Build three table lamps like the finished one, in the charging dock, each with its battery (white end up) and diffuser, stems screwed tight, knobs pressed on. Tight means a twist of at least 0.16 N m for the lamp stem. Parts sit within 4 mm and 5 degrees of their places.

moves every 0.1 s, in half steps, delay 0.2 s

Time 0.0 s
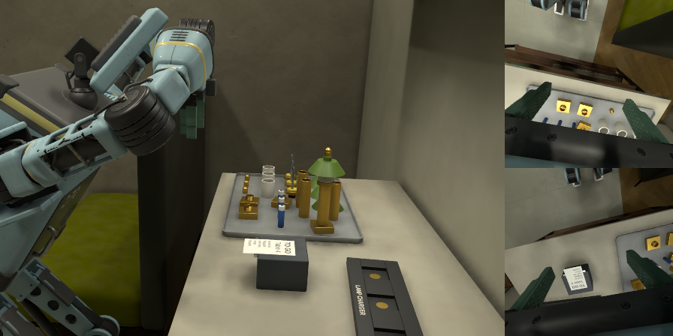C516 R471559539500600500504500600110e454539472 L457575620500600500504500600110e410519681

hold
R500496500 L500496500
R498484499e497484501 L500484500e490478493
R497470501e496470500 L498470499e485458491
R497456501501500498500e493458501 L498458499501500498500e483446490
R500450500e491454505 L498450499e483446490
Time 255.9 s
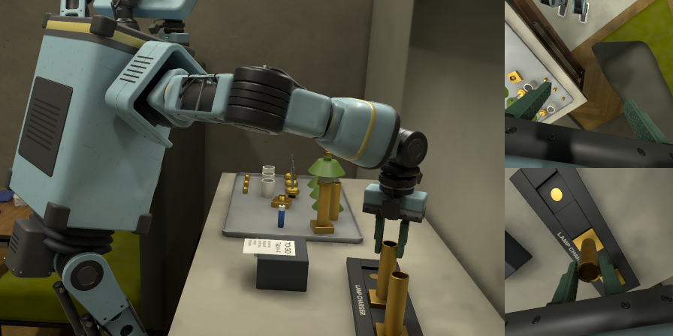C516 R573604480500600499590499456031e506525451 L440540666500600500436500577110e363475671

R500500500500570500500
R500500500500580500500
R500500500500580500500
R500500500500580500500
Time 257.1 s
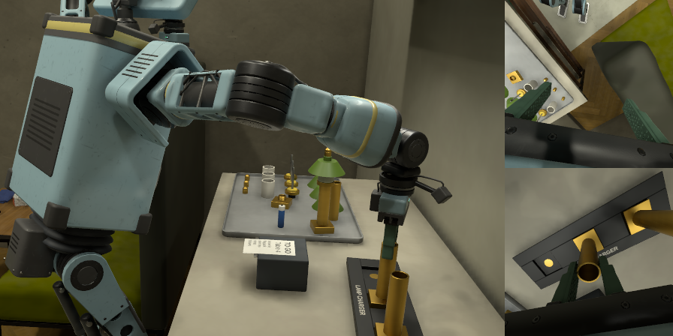C516 R573604480499600500449500414031e506524452 L440540666500600500436500577110e363475671

R500500500500580500500
R500500500500580500500
R500500500500580500500
R500500500500580500500
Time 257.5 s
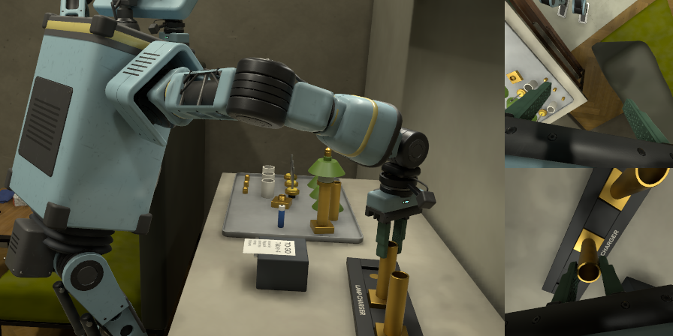C516 R573604480500600500409500458031e506523452 L440540666500600500436500577110e363475671

R500500500500580500500
R500500500500580500500
R500500500500580500500
R500500500500564500500
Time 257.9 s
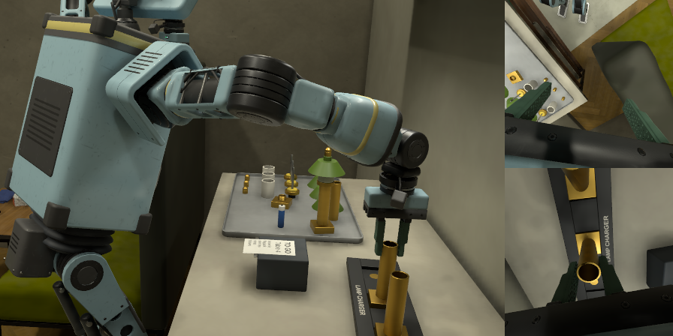C516 R573604480500600500401500516031e507521453 L440540666500600500436500577110e363475671

R500500500500534500500
hold
hold
R500500500500500500517
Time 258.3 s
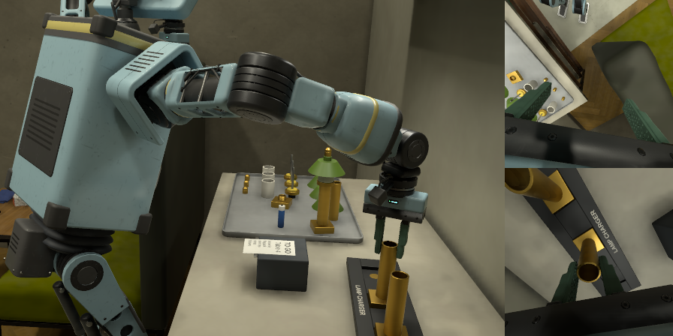C516 R573604480500600501410500544031e507521453 L440540666500600500436500577110e363475671

hold
hold
hold
hold
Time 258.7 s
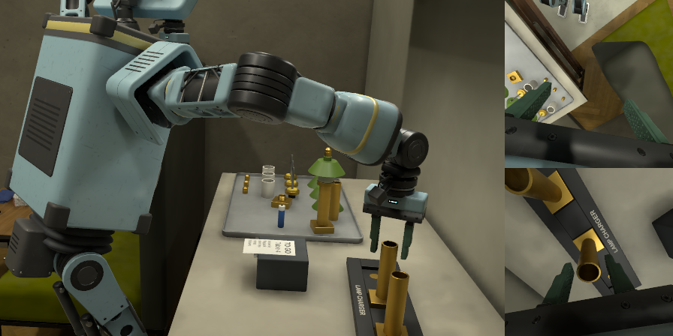C516 R573604480500600501410500544048e507521453 L440540666500600500436500577110e363475671

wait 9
R500500500500488500500
R500500500500464500500
R500500500500446500500
R500500500500438500500
R500500500500438500500
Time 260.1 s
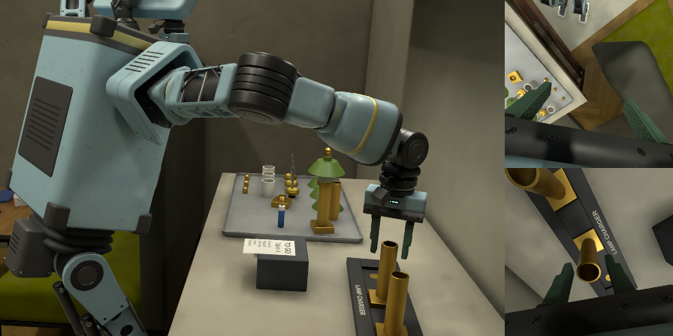C516 R573604480500600501404500528048e507521453 L440540666500600500436500577110e363475671

R498500499500438500500
R498500499500438500500
R501500498500438500500
R503500499498438499500
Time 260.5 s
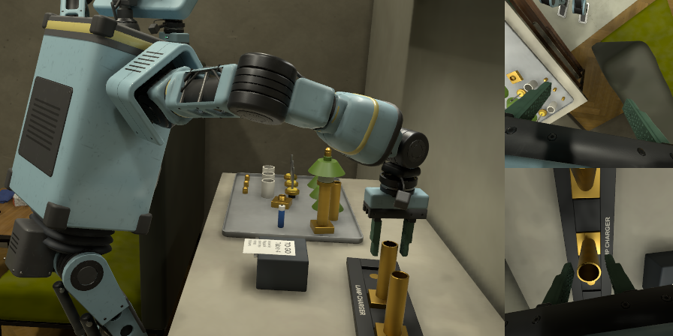C516 R573604480500600500402500482048e507521453 L440540666500600500436500577110e363475671

R502500501498438499500
R499500502500438500500
R498500499500438500500
R498500499500438500500
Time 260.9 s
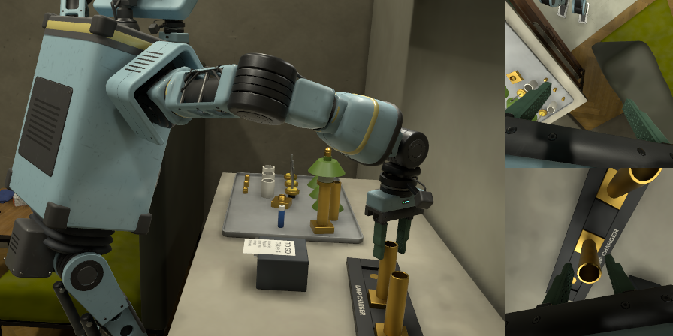C516 R573604480500600499420500440048e507521453 L440540666500600500436500577110e363475671

R500500500500438500500
R502500501500438500500
R500500500500440500500
R500500500500438500500
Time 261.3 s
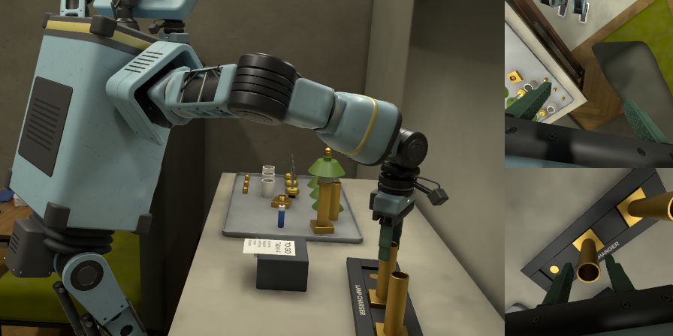C516 R573604480500600499456500410048e507521453 L440540666500600500436500577110e363475671

R500500500500438500500
R500500500500438500500
R500500500500438500500
R500500500500440500500
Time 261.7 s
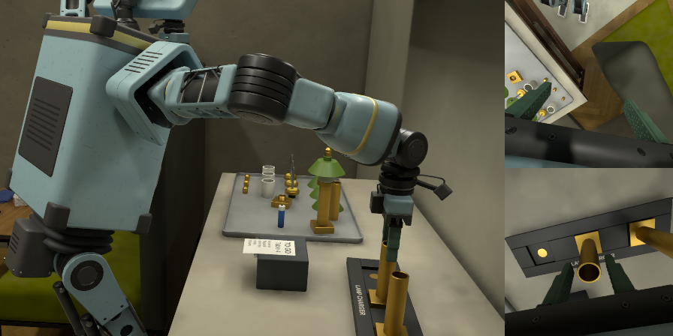C516 R573604480500600499501499400048e507521453 L440540666500600500436500577110e363475671

R499500497500438500500
R499500497500438500500
R500500500500438500500
R500500500500438500500
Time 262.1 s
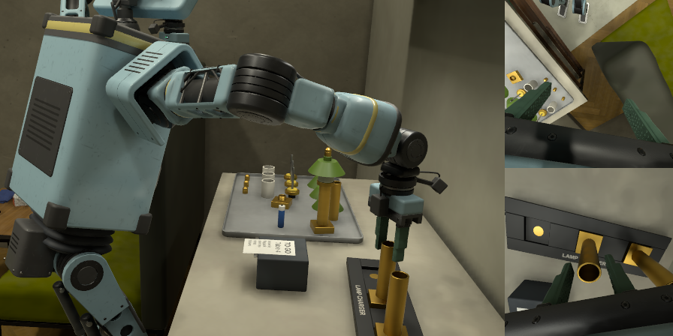C516 R573604480500600500546499411048e506521453 L440540666500600500436500577110e363475671

R500500500500438500500
R500500500498438499500
R502500501498450499500
R502500501500474500500
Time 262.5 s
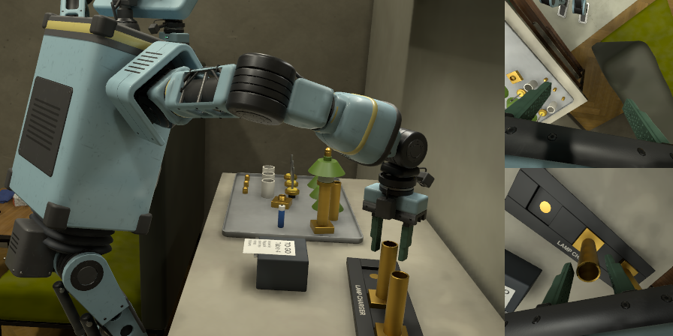C516 R573604480501600500581499441048e506521453 L440540666500600500436500577110e363475671

hold
hold
hold
hold
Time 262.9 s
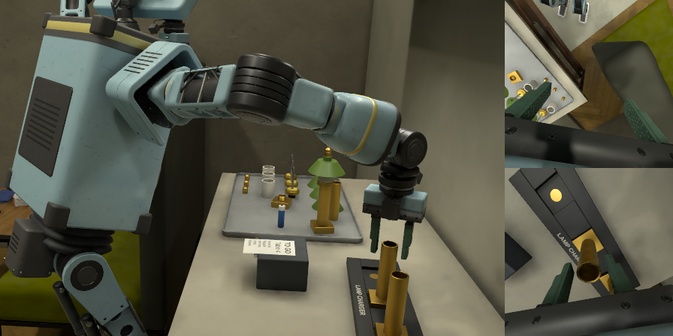C516 R574604480501600500590499456048e506521453 L440540666500600500436500577110e363475671

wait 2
R500500500500500500496
hold
R500500500500500500496
hold
R500500500500500500496
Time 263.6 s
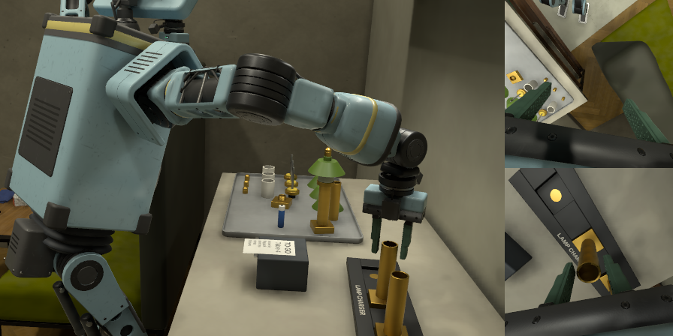C516 R574604480501600500590499456041e506521453 L440540666500600500436500577110e363475671

hold
R500500500500500500496
hold
R500500500500500500496
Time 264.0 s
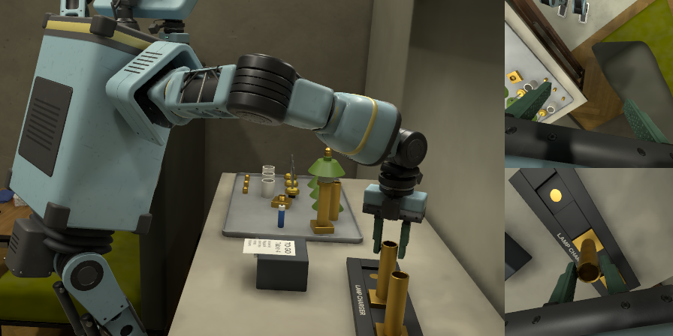C516 R574604480501600500590499456033e506521453 L440540666500600500436500577110e363475671

hold
hold
hold
R500500500500500500496
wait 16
R500500500500514500500
R501500498500546500500
R501500498500572500500
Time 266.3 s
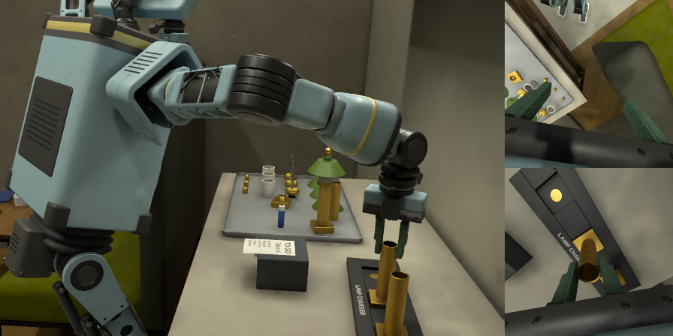C516 R573604480501600500589499455031e506521453 L440540666500600500436500577110e363475671

R500500500500580500500
R500500500500580500500
R500500500500580500500
R500500500500580500500
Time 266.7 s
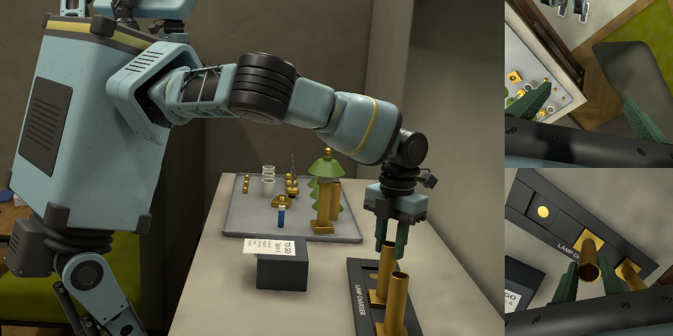C516 R573604480500600500555500417031e507521453 L440540666500600500436500577110e363475671

R500500500500580500500
R500500500500580500500
R500500500500580500500
R500500500500580500500
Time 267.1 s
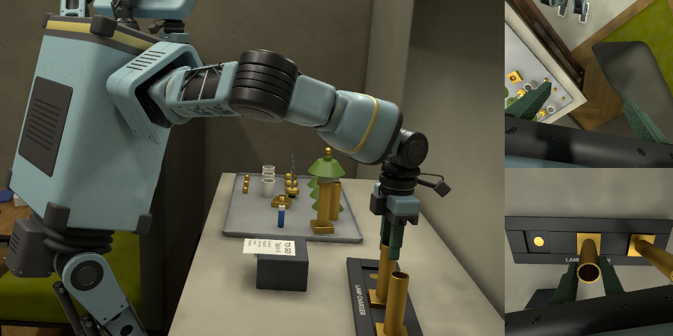C516 R573604480500600500499500400031e507520454 L440540666500600500436500577110e363475671

R500500500500580500500
R500500500500580500500
R500500500500580500500
R500500500500580500500
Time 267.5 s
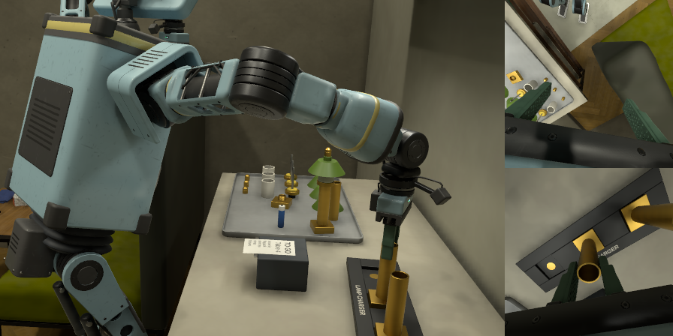C516 R573604480500600500443500418031e508518454 L440540666500600500436500577110e363475671

R498500499500580500500
R500500500500580500500
R500500500500580500500
R500500500500580500500
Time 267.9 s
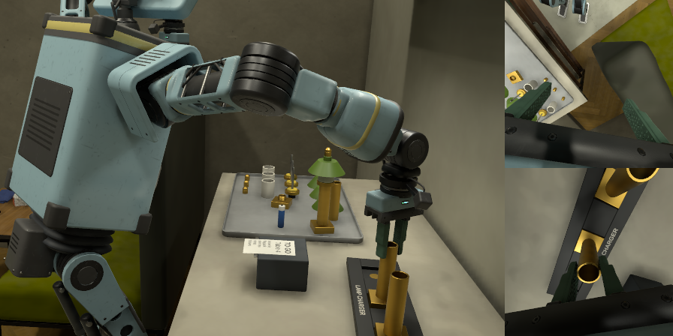C516 R573604480500600500407500464031e508517455 L440540666500600500436500577110e363475671

R500500500500580500500
R500500500500580500500
R500500500500566500500
R500500500500534500500
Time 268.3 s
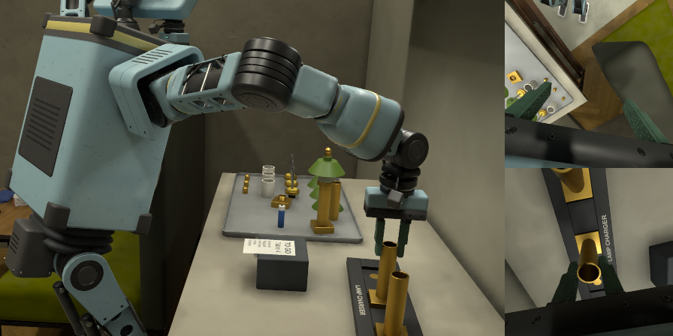C516 R573604480500600500403500523031e508515456 L440540666500600500436500577110e363475671

hold
hold
R500500500500500500517
hold
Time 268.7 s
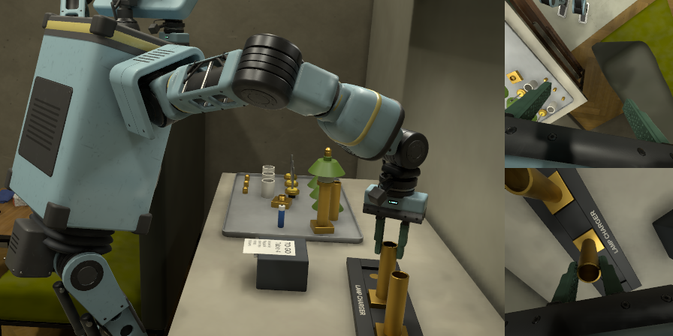C516 R573604480500600500410500544031e508515456 L440540666500600500436500577110e363475671

hold
hold
hold
hold
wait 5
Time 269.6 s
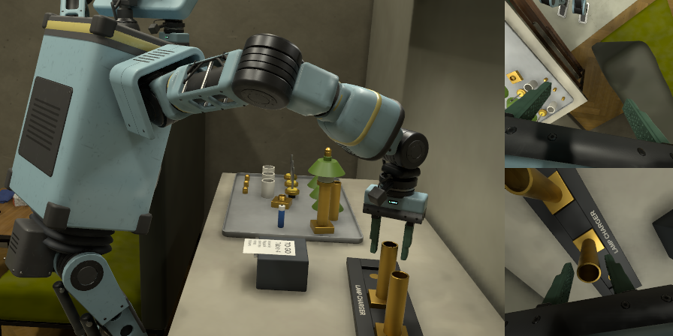C516 R573604480500600500410500544048e508515456 L440540666500600500436500577110e363475671

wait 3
R500500500500488500500
R500500500500464500500
R500500500500446500500
R500500500500438500500
R500500500500438500500
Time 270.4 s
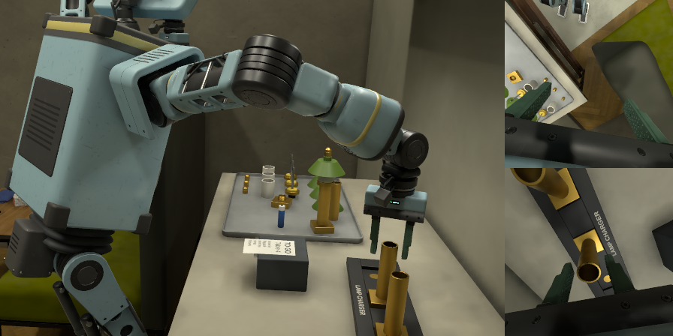C516 R573604480500600500403500523048e508515456 L440540666500600500436500577110e363475671

R500500500500438500500
R498500499500438500500
R498500499500438500500
R500500500500438500500
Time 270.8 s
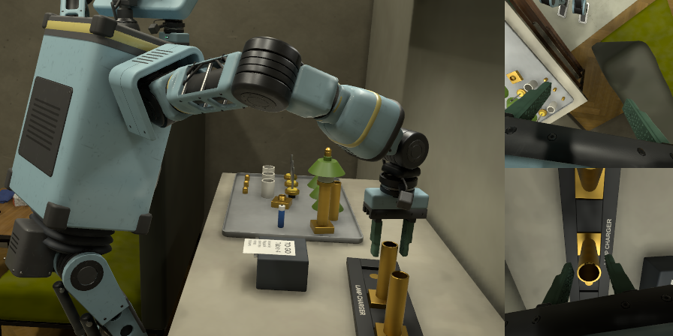C516 R573604480500600500403500476048e508516455 L440540666500600500436500577110e363475671

R502500501500438500500
R500500500498438499500
R500500500498438499500
R500500500500438500500
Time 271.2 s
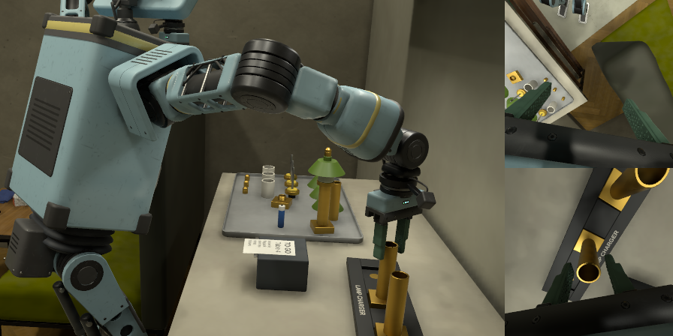C516 R573604480500600499424500435048e508516455 L440540666500600500436500577110e363475671

R500502500500440500500
R500500500500438500500
R499500502500438500500
R500500500500438500500
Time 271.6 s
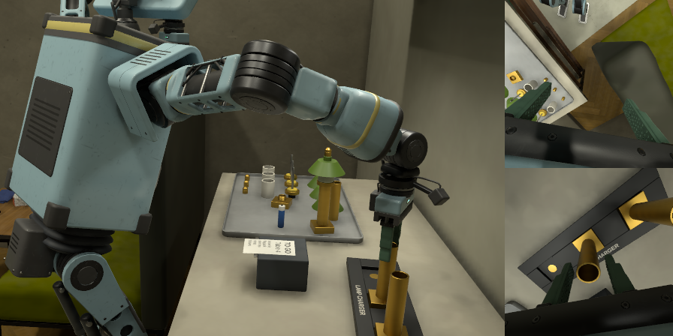C516 R573604480500600499461499408048e508517455 L440540666500600500436500577110e363475671

R500500500500438500500
R501500498500438500500
R500500500500440500500
R502500501500438500500
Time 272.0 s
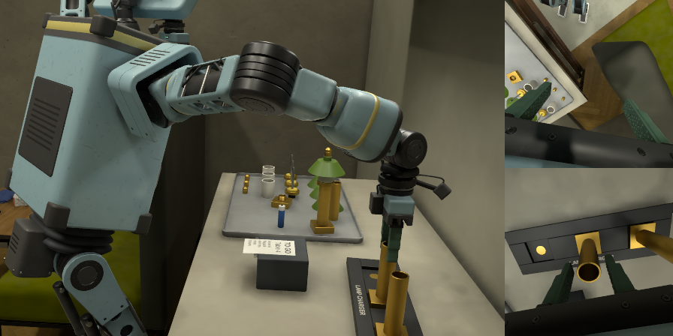C516 R573604480501600499507499400048e508517454 L440540666500600500436500577110e363475671

R502500501500438500500
R501500498500438500500
R499500497500438500500
R498500499500438500500
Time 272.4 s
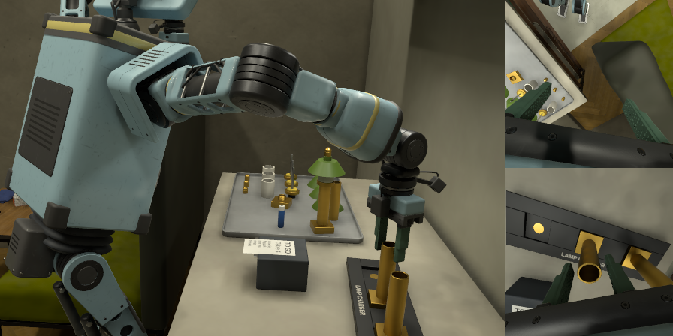C516 R574604480501600500551499414048e507518454 L440540666500600500436500577110e363475671

R500500500500440500500
R502500501498438499500
R502500501500450500500
R499500502500474500500
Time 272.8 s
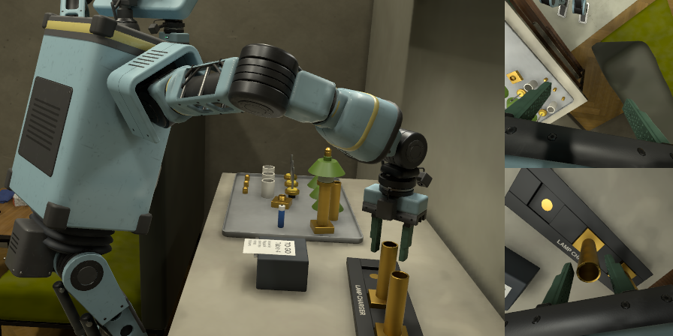C516 R574604480501600500584499446048e507518454 L440540666500600500436500577110e363475671

hold
hold
hold
hold
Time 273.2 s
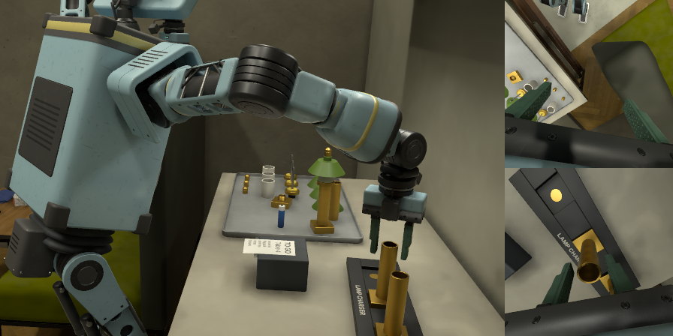C516 R573604480501600500590499456048e507518454 L440540666500600500436500577110e363475671

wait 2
R500498500500500500496
hold
R500500500
R500500500500500500496
hold
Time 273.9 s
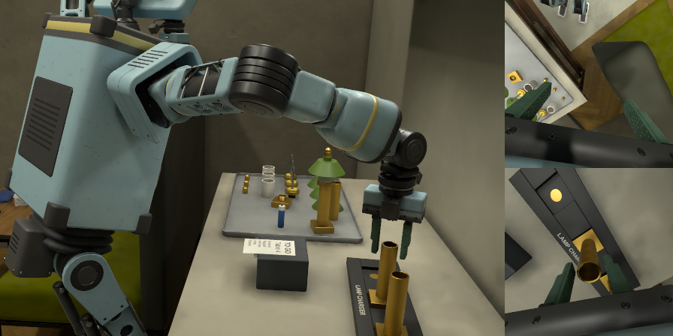C516 R573604480501600500590499456044e507518454 L440540666500600500436500577110e363475671

R500500500500500500496
hold
R500500500500500500496
hold
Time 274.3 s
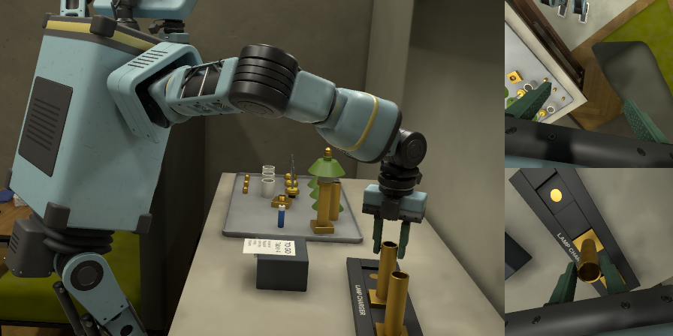C516 R573604480501600500590499456036e507518454 L440540666500600500436500577110e363475671

R500500500500500500496
hold
R500500500500500500496
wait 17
R500500500500516500500
R500500500500546500500
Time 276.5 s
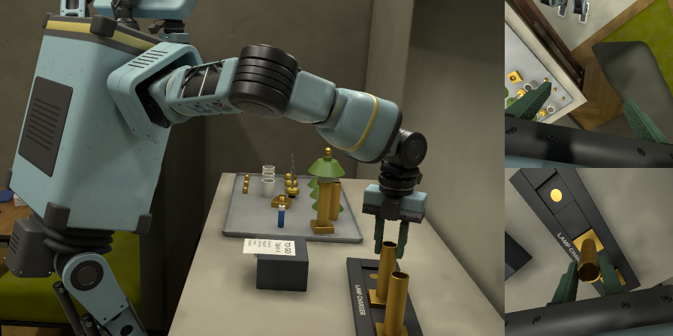C516 R573604480501600500590499456031e507518454 L440540666500600500436500577110e363475671

R500500500500570500500
R500500500500580500500
R500500500500582500500
R500500500500580500500
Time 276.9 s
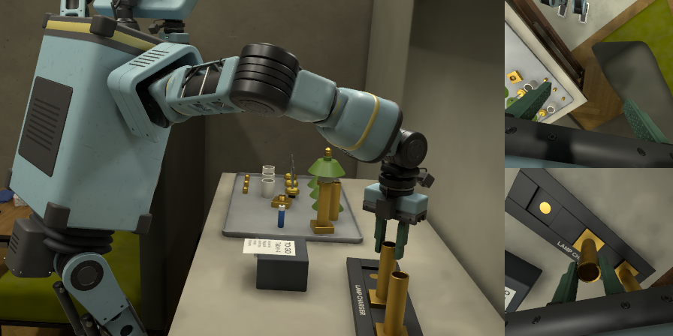C516 R573604480500600500562499421031e508518454 L440540666500600500436500577110e363475671

R500500500500578500500
R500500500500580500500
R500500500500582500500
R500500500500580500500
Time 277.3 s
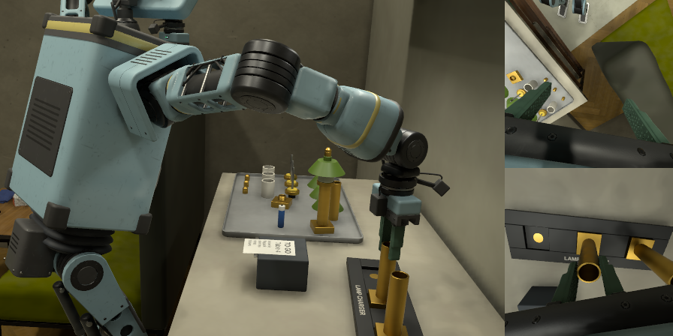C516 R573604480500600500506500400031e508516455 L440540666500600500436500577110e363475671

R500500500500578500500
R500500500500580500500
R500500500500580500500
R500500500500580500500
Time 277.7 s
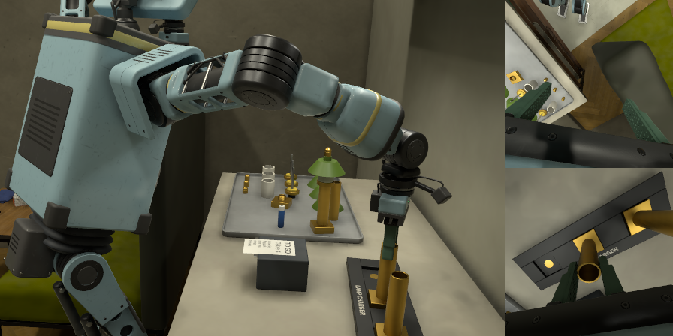C516 R573604480500600500449500414031e509515456 L440540666500600500436500577110e363475671

R500500500500580500500
R500500500500580500500
R500500500500580500500
R500500500500580500500
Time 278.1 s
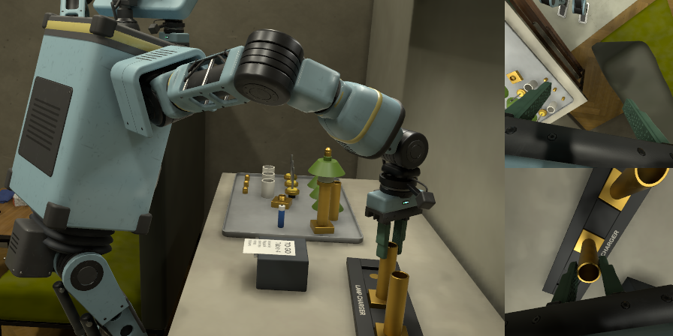C516 R573604480500600500409500458031e509513458 L440540666500600500436500577110e363475671

R500500500500580500500
R500500500500580500500
R500500500500580500500
R500500500500564500500
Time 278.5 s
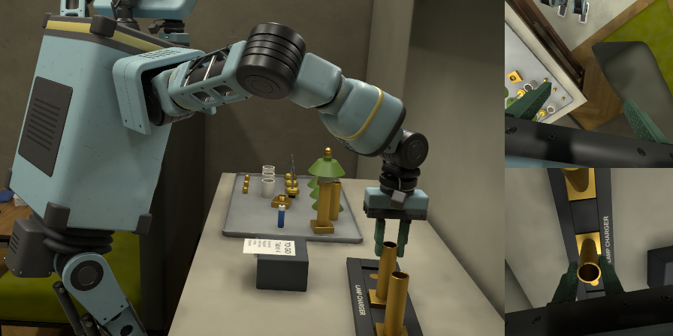C516 R573604480500600500401500516031e510510459 L440540666500600500436500577110e363475671

R500500500500532500500
R500500500500510500500
hold
hold
